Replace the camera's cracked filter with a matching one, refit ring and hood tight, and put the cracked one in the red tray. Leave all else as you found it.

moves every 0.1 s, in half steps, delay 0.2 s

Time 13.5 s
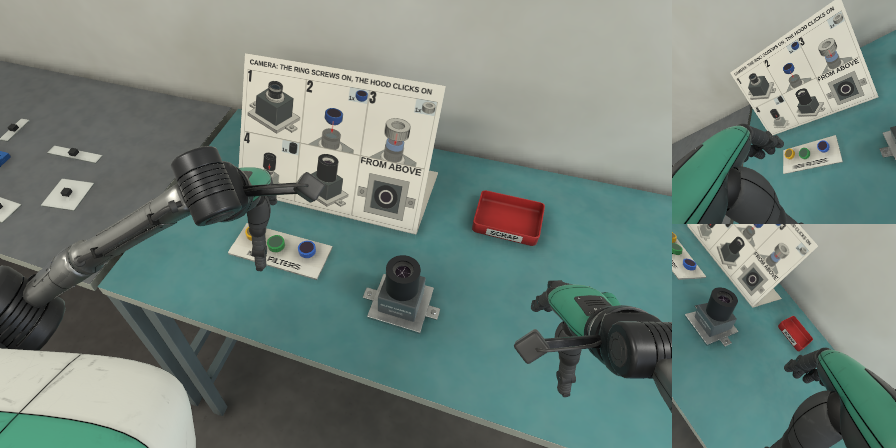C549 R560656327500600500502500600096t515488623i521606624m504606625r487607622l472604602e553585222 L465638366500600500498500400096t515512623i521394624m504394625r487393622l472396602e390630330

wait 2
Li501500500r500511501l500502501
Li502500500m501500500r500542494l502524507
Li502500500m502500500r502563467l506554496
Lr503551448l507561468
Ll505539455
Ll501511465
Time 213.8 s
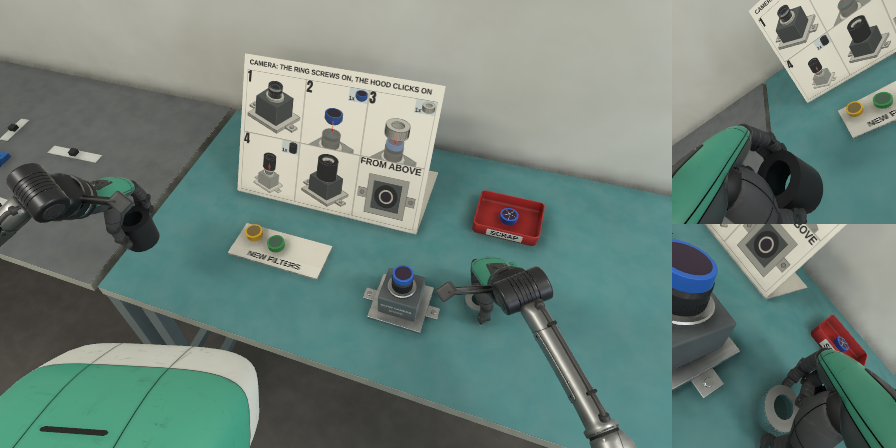C549 R552704373500600500503500600034t515512624i515580626m506543574r490540566l479539560e572667267 L401665393500600500481500402049t515487624i523422626m506423626r490457556l478458551e334649320

Rt500504500i500494500
Rt500504500i500494500
Rt501503500i501496500
Rt501511499i502489498m500500498r500500498l500500498
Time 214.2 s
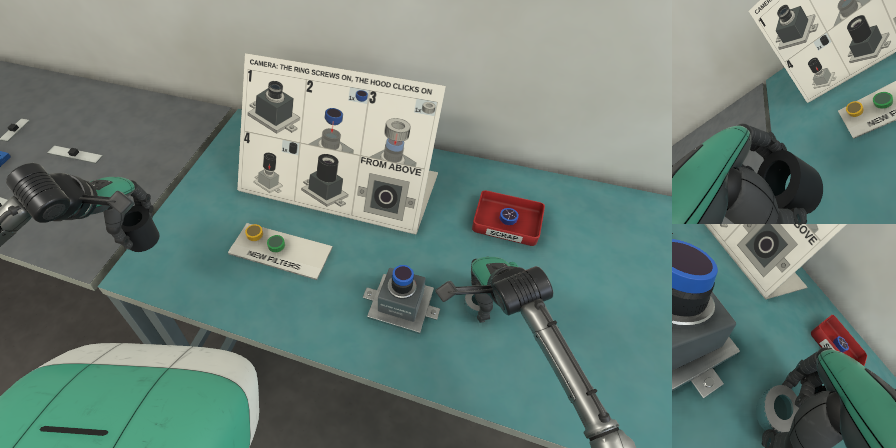C549 R552704373500600500503500600029t515515625i515575626m506543574r490540566l479539560e572667267 L401665393500600500481500402049t515487624i523422626m506423626r490457556l478458551e334649320

Rt502519496i503481495m500500497r500500497
Rt501522495i502478494m500500497l501500497
Rt502524495i502478494m500500497r500500497 Lt503458487
Rm500500497r500500497l501500498
Rm500500497l500500498
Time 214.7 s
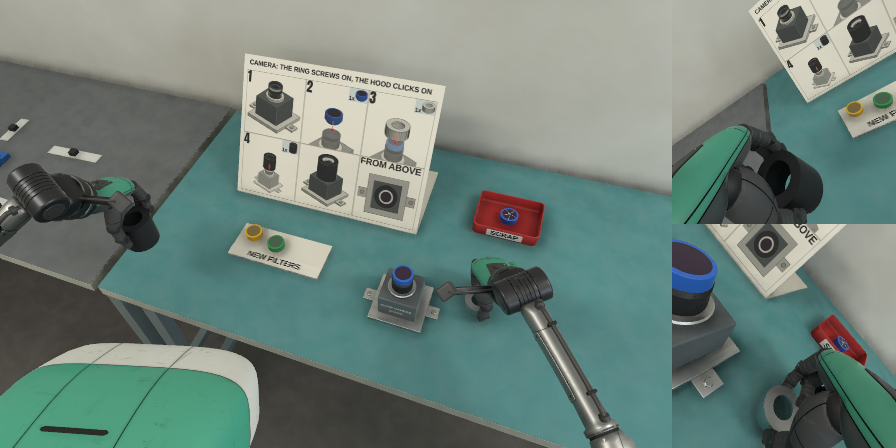C549 R552704373500600499503500600027t515516624i515573625m506543571r490540564l479539557e572667267 L401665393500600500481500402049t515487624i523422626m506423626r490457556l478458551e334649320

Rm500500497r500500497l500500498
R500498500
R500490498m500500497r500501497l500501498
R500478498
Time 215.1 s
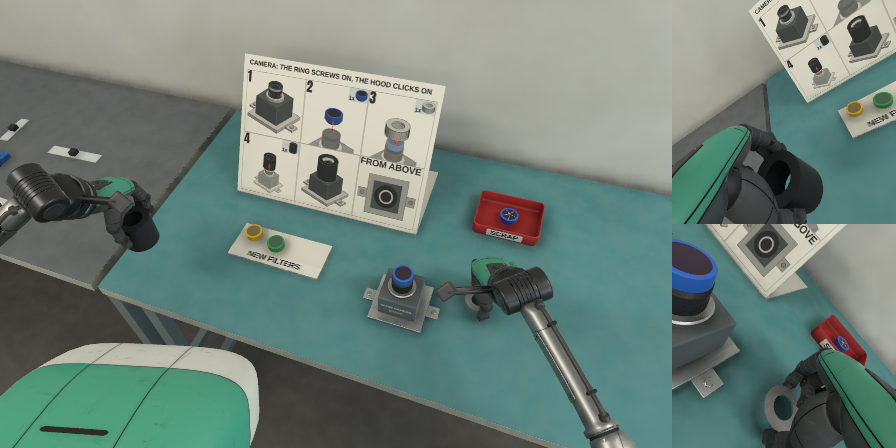C549 R552704373500600500503500600027t515516624i515573625m506544567r490540560l479540555e572667267 L401665393500600500481500402049t515487624i523422626m506423626r490457556l478458551e334649320

R498462500m500500497r500501498l500501498
R498450502
R498442502
R500436500m500501499r500501498l500501499
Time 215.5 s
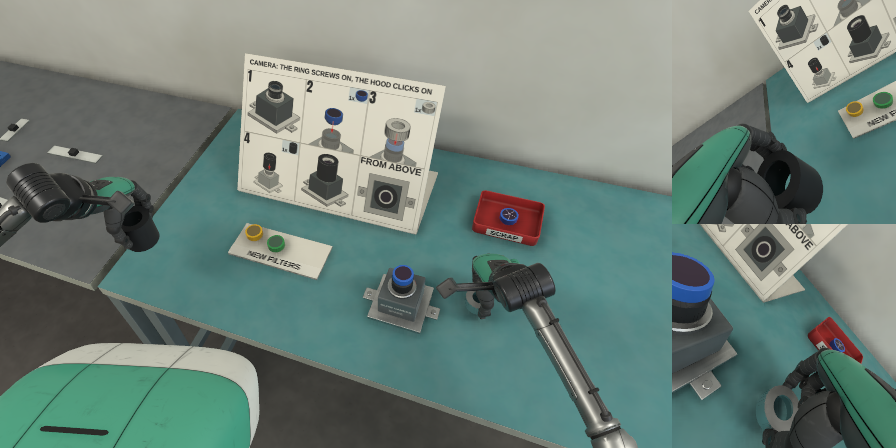C549 R552699373500600500503500600027t515516624i515573625m506544564r490541558l479541553e572666268 L401665393500600500481500402049t515487624i523422626m506423626r490457556l478458551e334649320

R500432498
R498432498
R494432499
R488434497
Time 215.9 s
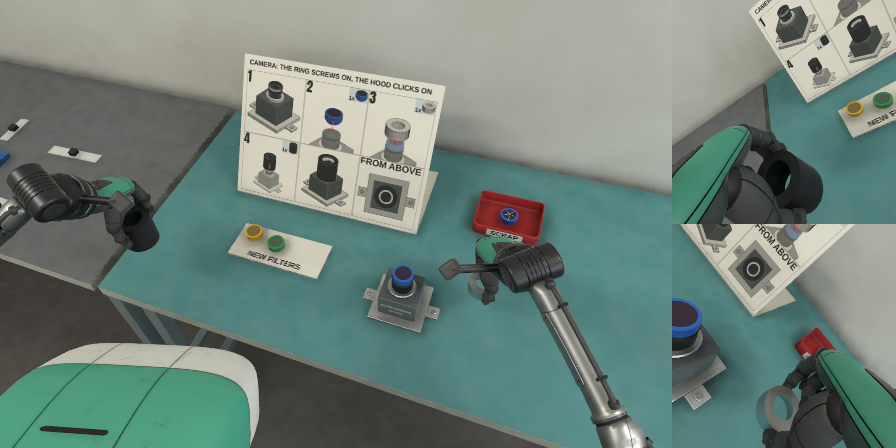C549 R552687373500600500503500600027t515516624i515573625m506544563r490542556l478542551e572662270 L401665393500600500481500402049t515487624i523422626m506423626r490457556l478458551e334649320

R476440498
R462452500
R448466503e498478522
R440480504
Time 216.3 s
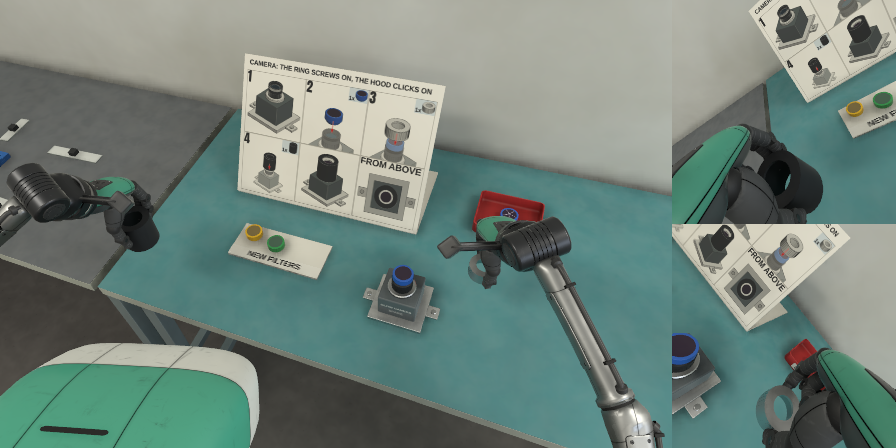C549 R548674373500600500503500600027t515516624i515573625m506545563r490542556l478542551e572657274 L401665393500600500481500402049t515487624i523422626m506423626r490457556l478458551e334649320

R436494505
R434496505
R434502503500500502500
R438502502e496482522
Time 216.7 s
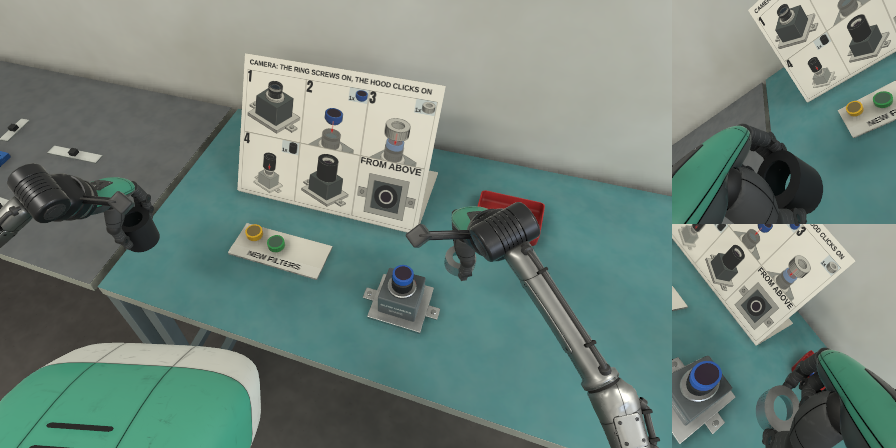C549 R536671374501600499503500600027t515516624i515573625m506545563r490542556l478542551e571652279 L401665394500600500481500402049t515487624i523422626m506423626r490457556l478458551e335649320

R440504504
R440508504
R448514505
R460522504
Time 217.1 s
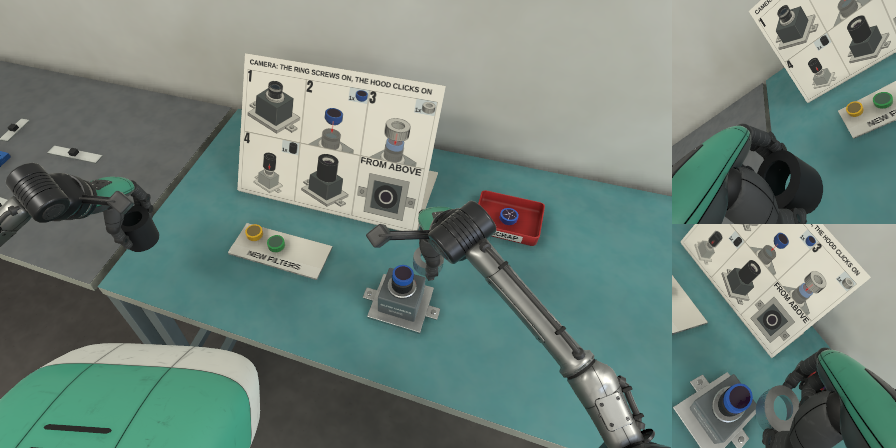C549 R524672374500600499503501600027t515516624i515573625m506545563r490542556l478542551e570648283 L401665393500600500481500402049t515487624i523422626m506423626r490457556l478458551e335649320

R478526502
R492524501
R498514500
R500506498
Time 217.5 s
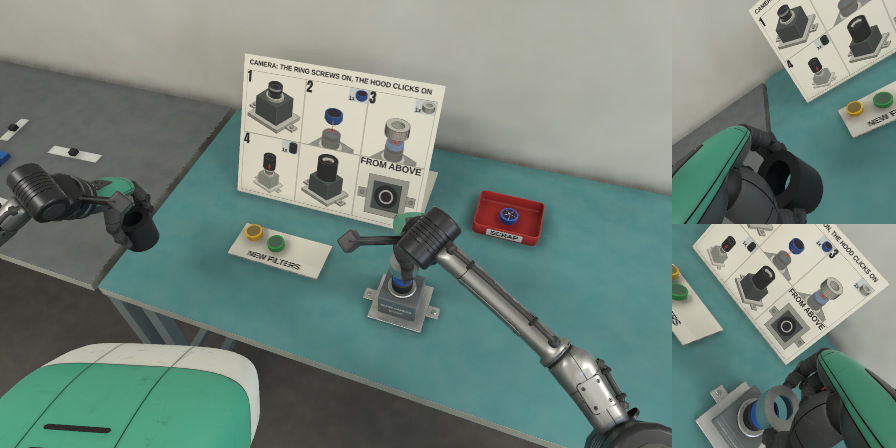C549 R517676375500600499503501600027t515516624i515573625m506545563r490542556l478542551e569646286 L401665393500600500481500402049t515487624i523422626m506423626r490457556l478458551e335649320

hold
hold
hold
R500500500
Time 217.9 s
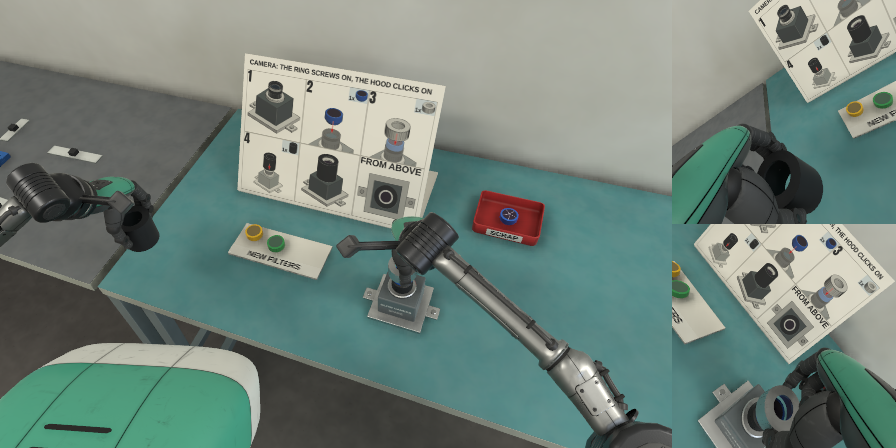C549 R517678375500600500503500600027t515516624i515573625m506545563r490542556l478542551e569647285 L401665393500600500481500402049t515487624i523422626m506423626r490457556l478458551e334649320

hold
R500504500
R502506500
R500508498
R500506498
R498506498
R498506500
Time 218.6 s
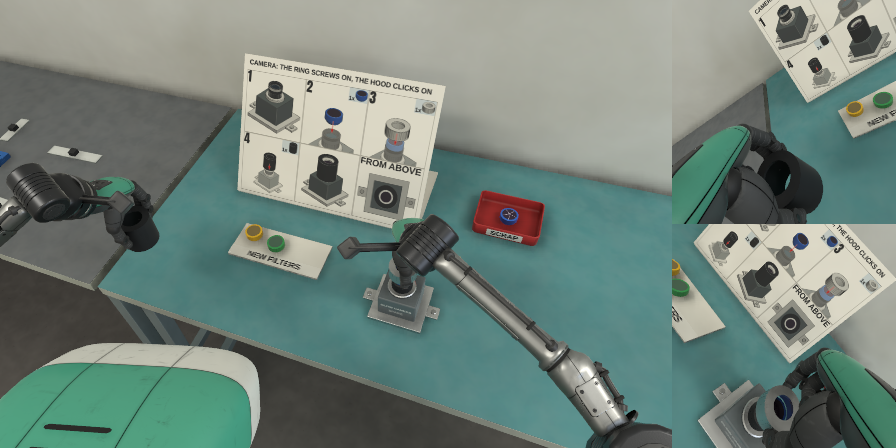C549 R517679375500600499503501600027t515516624i515573625m506545563r490542556l478542551e569647285 L401665393500600500481500402049t515487624i523422626m506423626r490457556l478458551e334649320

R500508500
R500506500
R500506500
R500504500
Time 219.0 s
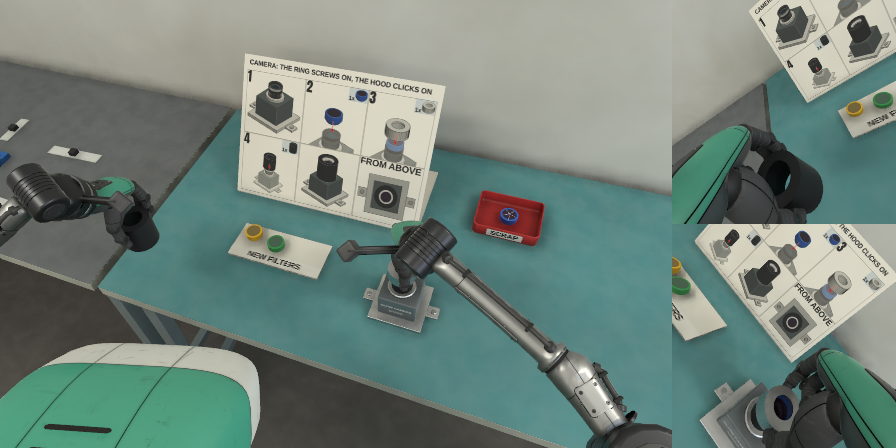C549 R517681375500600499503501600027t515516624i515573625m506545563r490542556l478542551e569648285 L401665393500600500481500402049t515487624i523422626m506423626r490457556l478458551e334649320

R500504498
R500504498
R500504500t501523495r500501500
R500504500
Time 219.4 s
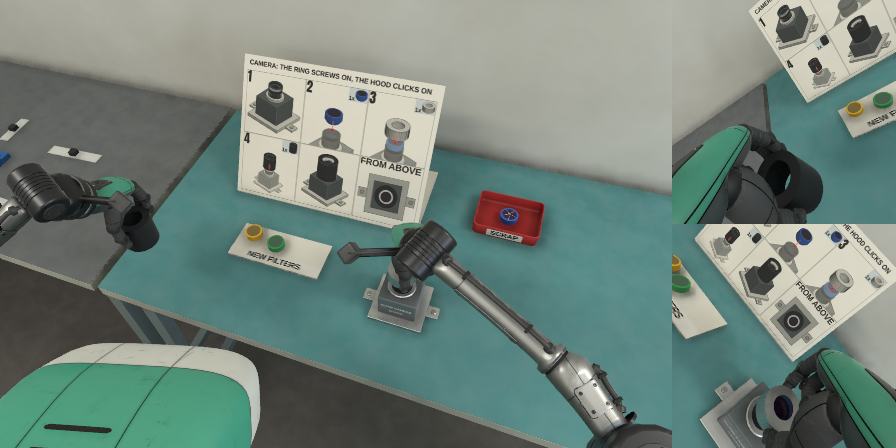C549 R517682375500600500503500600027t515517624i515573625m506545563r490542556l478542551e569648285 L401665393500600500481500402049t515487624i523422626m506423626r490457556l478458551e334649320

hold
R500502500
R500504500
R500500500
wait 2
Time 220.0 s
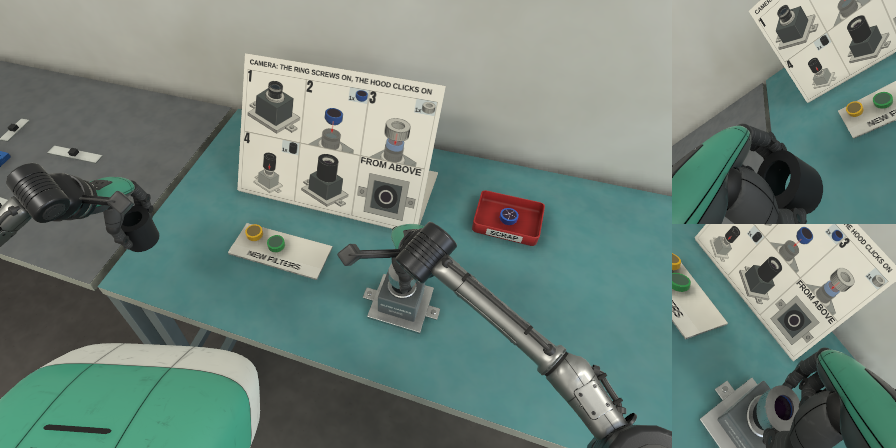C549 R517682375500600500503500600027t515517624i515573625m506545563r490543556l478542551e569648285 L401665393500600500481500402049t515487624i523422626m506423626r490457556l478458551e334649320

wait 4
R500500500500506500500
R500502500500514500500
R500502500500528500500
R502502498500540500500
R502504500500548500500
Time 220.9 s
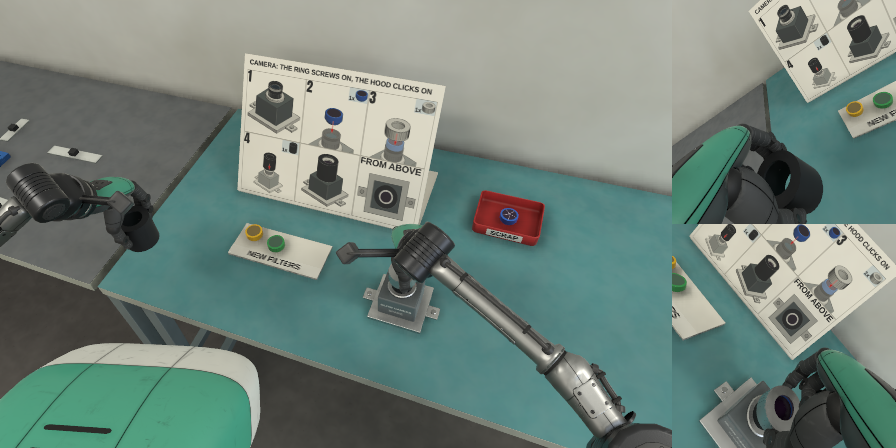C549 R517682375500600500509500600027t514517624i515573625m506545563r490543556l478542551e569647286 L401665393500600500481500402049t515487624i523422626m506423626r490457556l478458551e334649320

R502504500500550498500
R502502498500552498500
R502504498500552500500
R502504498500552500500
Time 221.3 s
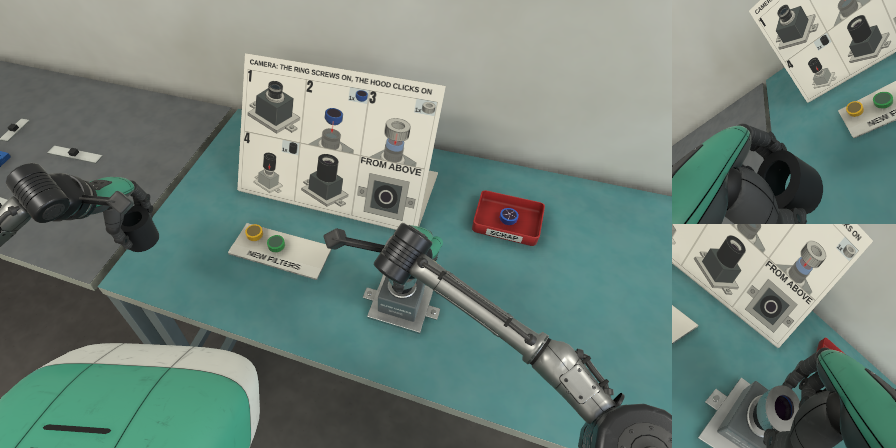C549 R517682375500600500540500592027t514517624i515573625m506545563r490543556l478542551e566641291 L401665393500600500481500402049t515487624i523422626m506423626r490457556l478458551e334649320

R502504498498552500500
R500504500498552500500
R500504498498550498500
R502504498500550498500
